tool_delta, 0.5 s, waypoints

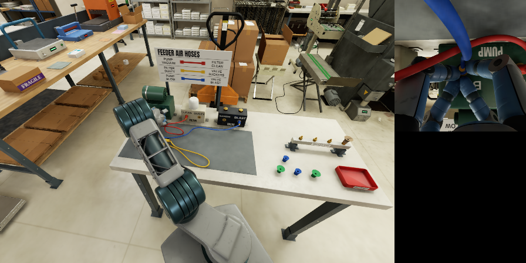R -217 642 760, 17 50 85, -61 -62 49, 2, tips 0 -13 152, 23 0 158, 0 8 151, -9 0 151. Base. Head -27 46. Camera 705, 0 72 69, 100 0 0

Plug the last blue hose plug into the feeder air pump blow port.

R494508515498499501498t500518488i458500470m500476481r525500480 B500500500
